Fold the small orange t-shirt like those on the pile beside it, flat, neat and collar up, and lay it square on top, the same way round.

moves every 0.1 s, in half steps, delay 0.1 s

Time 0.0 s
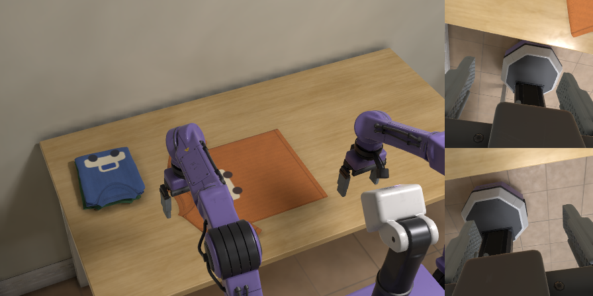C545 R599815534500600500589500545094e633728465 L487800500500600500589500545094e512734420

hold
B504500500
B513500500
B526500500
B538500500
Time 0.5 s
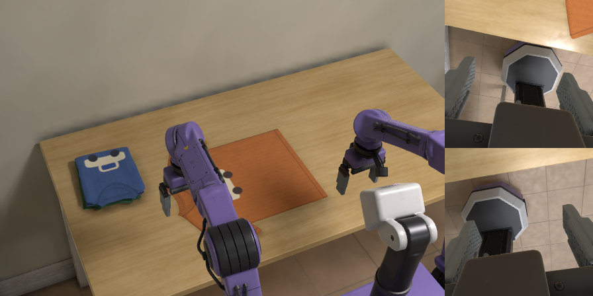C545 R598815536500600500589500545094e632728467 L486799502500600501589500545094e511734422

B549500500
B558500500
B563500500
B565500500
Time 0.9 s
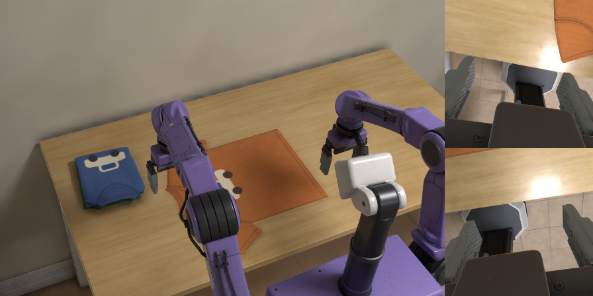C545 R588815556500600500589500545094e623728484 L476800522500600500589500545094e503734439

B565500500
B563500500
B556500500
B547500500
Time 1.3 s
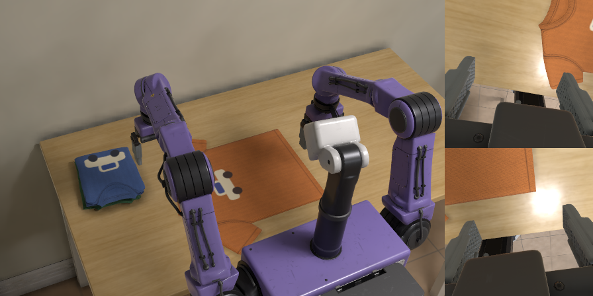C545 R576816581500600500589500545094e611728508 L464800546500600500589500545094e491734464

B536500500
B524500500
B511500500
hold
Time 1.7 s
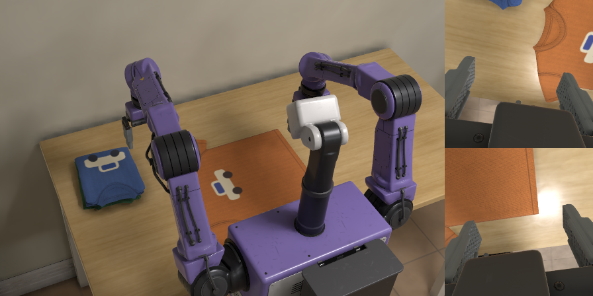C545 R570816593500600500589500545094e604728522 L457800558500600500589500545094e483734478

hold
hold
hold
hold
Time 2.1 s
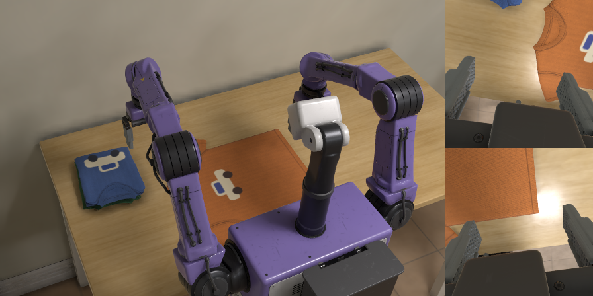C545 R570815592500600500589500545094e604728523 L458800557500600500589500545094e483734479

R502504499500492500500 L506508498500508500500
R505508497500486500497 L513512494500516500497
R507512495500478500507 L519520492500522500500
R507516495500474500500 L521524492500526500500
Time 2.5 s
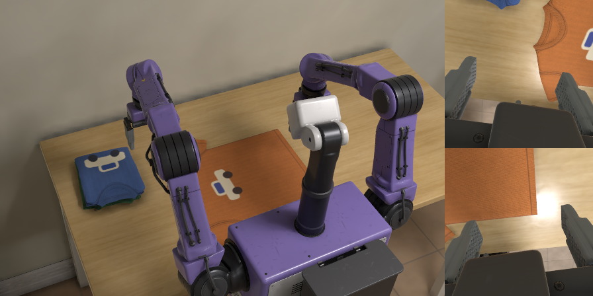C545 R570816592500600500587500550091e604728523 L459801557500600500592500540091e483733478

R507520495500470500500 L524530493500528500500
R507522495500468500500 L526530491500532500500
R508522494500466500500 L529532489500536500500
R510522493500464500496 L531534488500538500496
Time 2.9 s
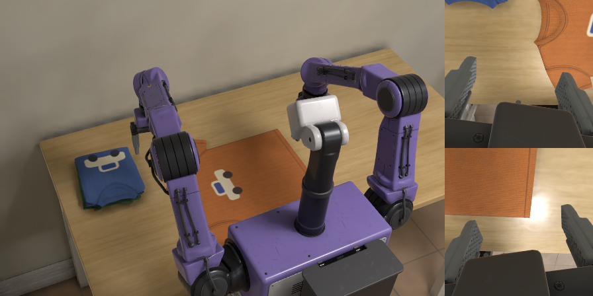C545 R571820592500600500577500564091e607728525 L463806556500600500597500523091e483733477

R510524493500460500500 L534538488500540500500
R510524493500458500500 L534540488500540500500
R510526493500456500500 L536542489500544500500
R510528493500456500500 L538544488500544500500
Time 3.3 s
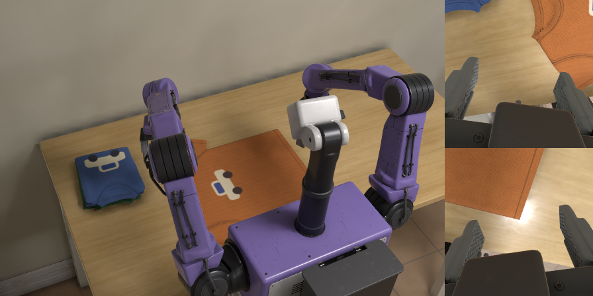C545 R573824590500600500559500581087e611729527 L469813554500600500600500499087e482732475

R513528494500454500500 L540544487500546500500
R511530492500454500496 L540546487500546500496
R511528492500454500500 L537544486500548500500
R511530492500454500500 L540544487499548498500
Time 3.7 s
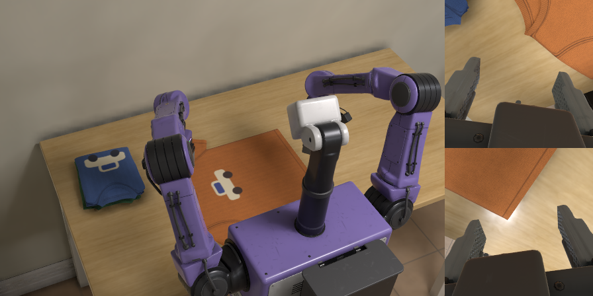C545 R575829589500600500534500594083e616730530 L476821552500600500596500471083e480733475

R511528492500454500500 L537544486499546498500
R510528493500454500500 L538544488500546500500
R510528493500454500500 L537544486500544500500
R511526495500456500496 L537542486500544500496
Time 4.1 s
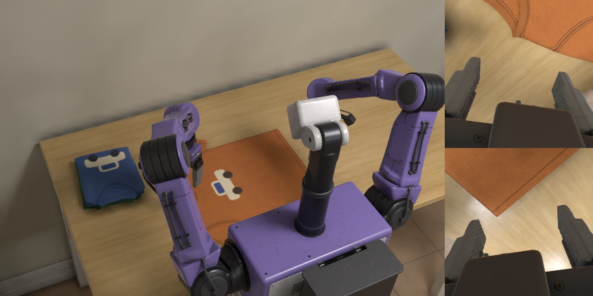C545 R577834588500600500507500600083e621732534 L482829550500600500584500446083e478734476

R510526493500458500500 L535540487502542499500
R510524493500460500500 L532538490502540499496
R510524493500462500500 L529536489500536500500
R508522494500466500497 L527534490500534500500
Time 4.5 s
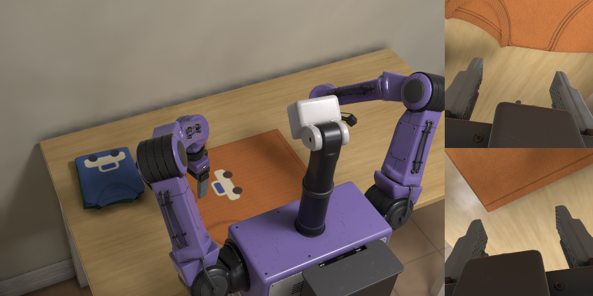C545 R579839587500600500481501598079e625735537 L488836548500600500568500426077e476735477

R508520494500468500500 L527532490500532500500
R507518495502472499500 L526528491500530500500
R507514495502474499500 L521524492500526500500
R505512497500478500500 L519520492500522500503
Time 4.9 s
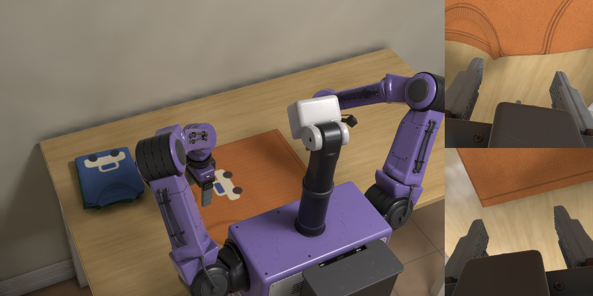C545 R580842586501600500463500593076e629737539 L493841546500600500552500415077e475737480

R503508498500484500500 L512514496500514500500
R502506499500492500503
L502502499500502500495
R499500498500500500496
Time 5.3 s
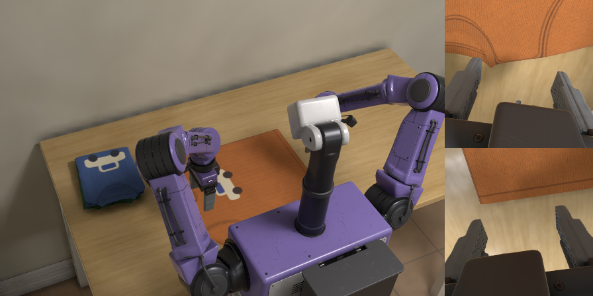C545 R581844586501600500455500589079e630738540 L495844545499600500545500411080e475738481

hold
hold
hold
hold
R500510500500502500495 L498510501500500500495
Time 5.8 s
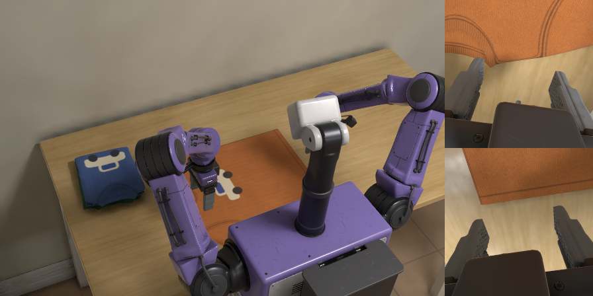C545 R581844585501600500455500589075e630738540 L495844545500600500545500411075e475738481

R500520500500502500490 L497520500500502500490
R498532501 L494532499
R497540502500502500496 L493540500500502500495
R497546502 L491546501
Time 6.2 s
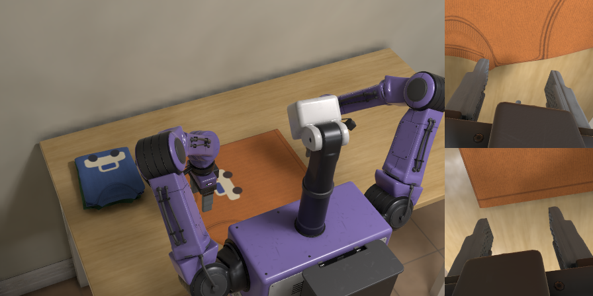C545 R581847586501600500456500590061e629739542 L494847545500600500544500410060e475739483

R497548500501502502495e486518529 L493550500500502500495
R498550501 L493550500
R497550500500502500495 L493552500500502500496
R497548502 L493548500
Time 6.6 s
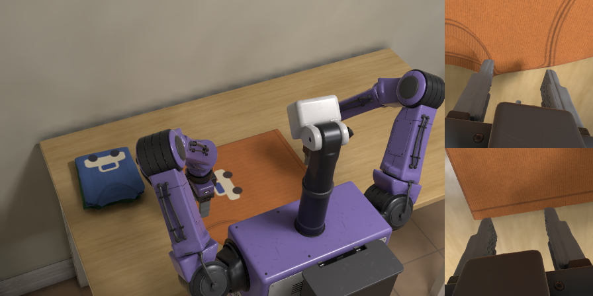C545 R580856586500600500457500590051e626742546 L493856545499600500543500410051e474742488

R496546501500502500495 L493546500500502500495
R497540502 L493540500
R498532501 L494532499
R500522500 L497522500
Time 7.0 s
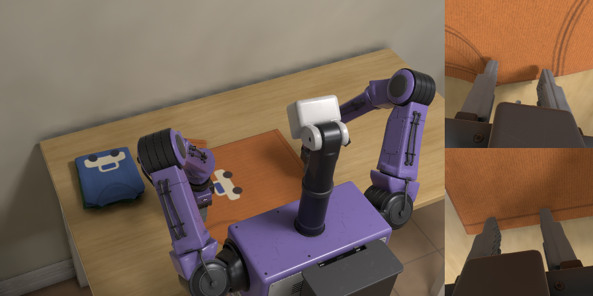C545 R579864586500600500458501591046e622745551 L492864545500600499542500409046e474746492

R500516500 L500514500
R499512498 L500512500
R500512500 L499514498
R500512500 L499512498
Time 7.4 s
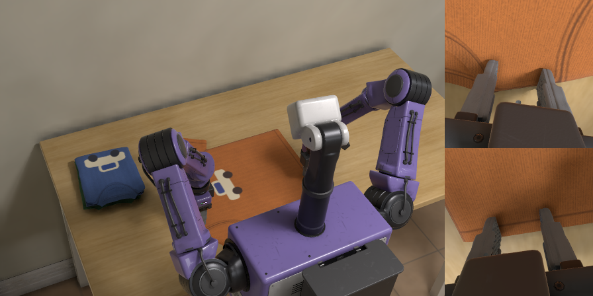C545 R579867586500600500458500591046e620746553 L491867545500600500542500409046e475747494

R500510500 L500510500
R500506500 L500506500
R500506500
hold
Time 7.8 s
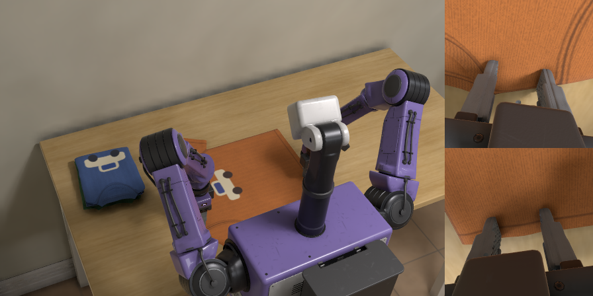C545 R579868586500600500458500591046e619746554 L491868545499600500542500409046e475748495

hold
R500506500500500500494 L500506500500500500494
hold
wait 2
R500506500498500501495 L500506500499500498494
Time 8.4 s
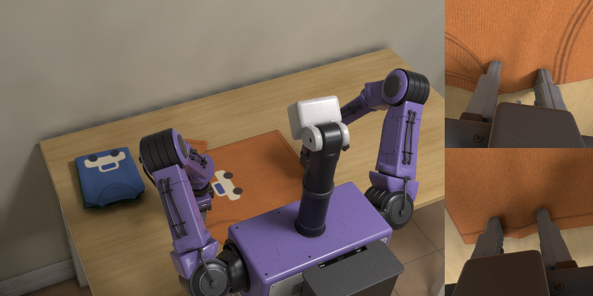C545 R579868586500600501458500591040e619746554 L491868545500600500542501409041e475748495

hold
hold
hold
R500506500500502500494 L500506500498500501495
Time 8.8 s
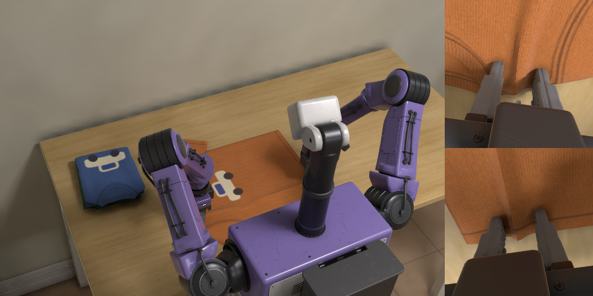C545 R579868586500600500458500591036e620747554 L491868545500600500542500409035e474748495

hold
hold
hold
R500506500500500500495 L500506500500500500495
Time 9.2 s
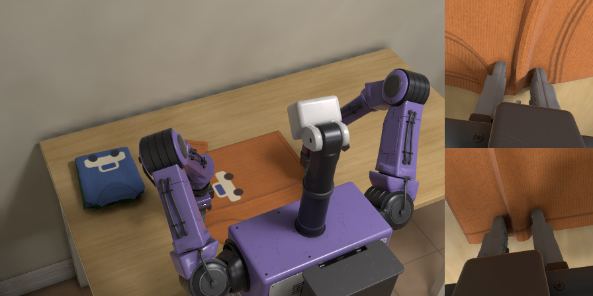C545 R579868586500600500458500591030e619746554 L491868545500600500542500409030e475748495

hold
hold
hold
R500506500497500500495 L497506500497500500494
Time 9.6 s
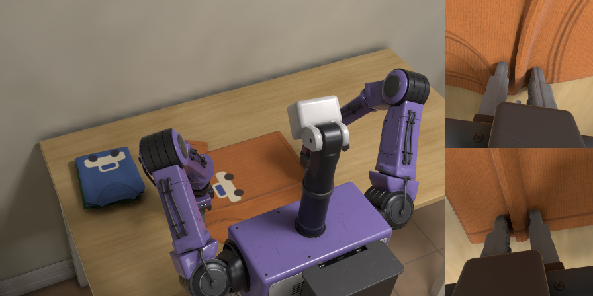C545 R579868586500600501458499591025e619746554 L491868545500600501542501409025e475748495

hold
hold
R500506500500500500500 L500506500500500500500
R500506500500500500494 L500506500500500500495
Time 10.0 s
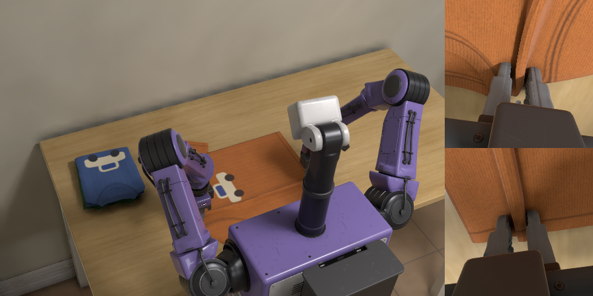C545 R579868586500600500458500591020e619747554 L491868545500600500542500409020e474748495

hold
hold
R500506500500500500495 L499506498498500501495
hold
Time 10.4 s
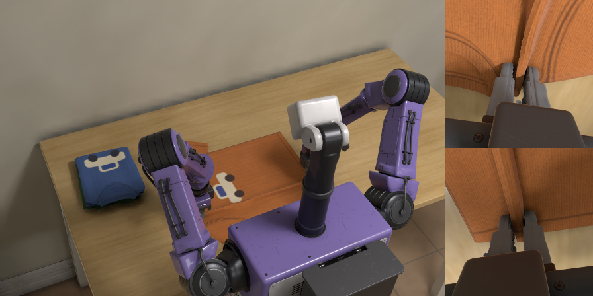C545 R579868586501600500458500591011e619746554 L491868545500600501542500409011e474748495

hold
hold
R501506502498500501497 L499506498500500500497
R501506502498500501497
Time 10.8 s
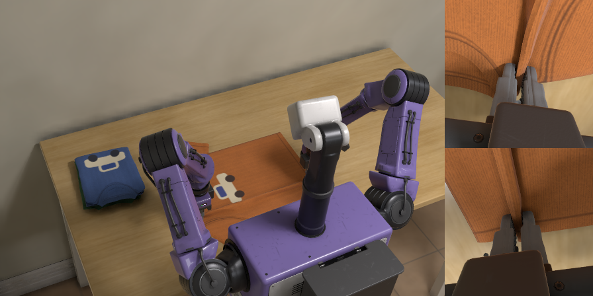C545 R579868586501600500458500591007e619746554 L491868545500600500542501409006e475748495

hold
L500506500497500500500
hold
hold
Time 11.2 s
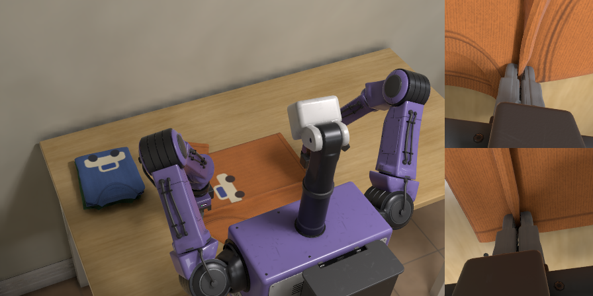C545 R579868586500600500458500591007e620747554 L491868545500600501542501409006e475748495

hold
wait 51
R500496503 L498496501e494500495
R500484503 L498484501e492494489
R498472504 L498472501500500500495e492488481
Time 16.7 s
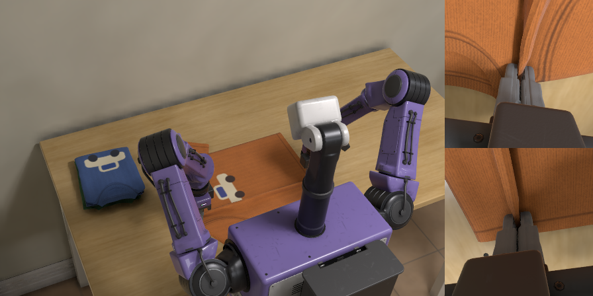C545 R579867586500600500458500591006e620747554 L491867545500600500542500409006e474748495

R498462501500498500495 L500462500e494482477
R498456501 L499456498
R500452500 L500452500
R500448503 L500446500
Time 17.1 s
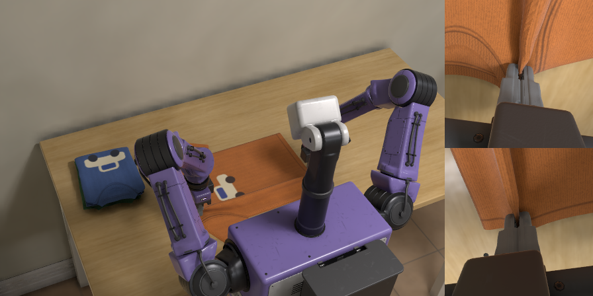C545 R579861587500600500458500591003e622744551 L491861546500600500542500409004e473746491

R500444503 L500444500
R500440500 L502438499
R502436499 L500436497
R502434496 L502432496
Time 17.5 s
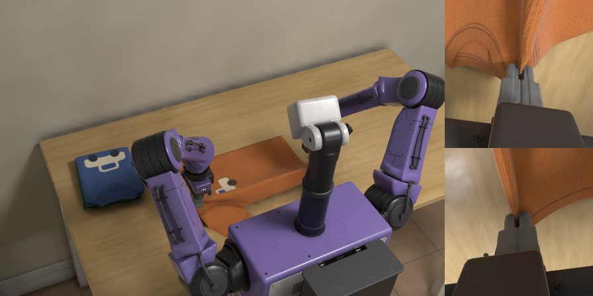C545 R579851587500600500458500591003e626741546 L491851546500600500542500409004e472742485

R504430495 L503430493498498501500
R506426491 L505426489
R507426485e552502470 L507424485
R506432484499498498500e602552506 L507430483
